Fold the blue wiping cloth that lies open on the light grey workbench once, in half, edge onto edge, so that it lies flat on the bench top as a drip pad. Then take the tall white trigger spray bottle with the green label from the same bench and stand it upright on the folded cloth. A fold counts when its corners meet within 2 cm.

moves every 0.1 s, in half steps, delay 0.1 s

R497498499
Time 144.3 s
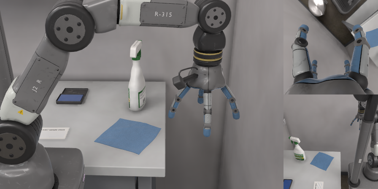C527 R533595415500600499505501600126t500427623i572500623m500572623r428500623e465539408

Ri502500499r498500499
Ri509500496r491500496
Ri512500494r488500494
Ri520500488r480500488
hold
Ri512500491r488500491
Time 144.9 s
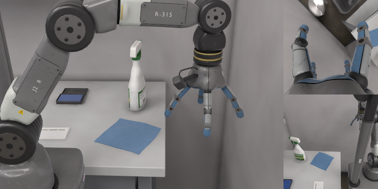C527 R533595415500600499505501600126t500427623i584500618m500572623r416500618e465539408

hold
hold
R494500500500502500500t500501500i502500498m500499500r498500498
R479510519500516500500t500512500m500488500
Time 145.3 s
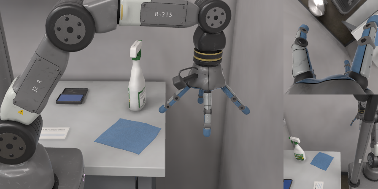C527 R533595415500600499506501600126t500427623i594500610m500572623r406500610e465539408

R460524540500530500500
R445534557500542500500t500511499m500489499
R438540568500548500500t500507499m500490499
R435544571500550500500t500506500m500489500
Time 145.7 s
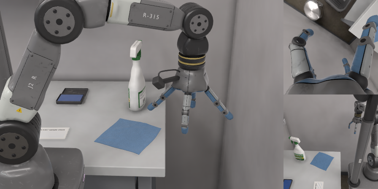C527 R525601425500600499530501595106t500440623i594500611m500559623r406500611e459536410

R435544571502552499500t500506500m500488500
R434542569502554499500t500506500m500488500
R434542569500552500500t500507500m500488500
R436544571501552502500t500507500m500488500
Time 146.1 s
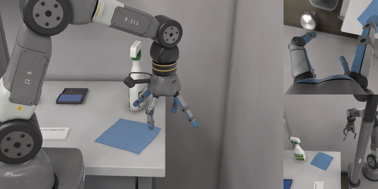C527 R511611441500600499564501577085t500448623i594500611m500546623r406500611e452533414

R436544571503552501500t500508500m500488500
R436544571502554499500t500508500m500488500
R434542569502554499500t500508500m500488500
R434542569503552501500t500512500m500489500
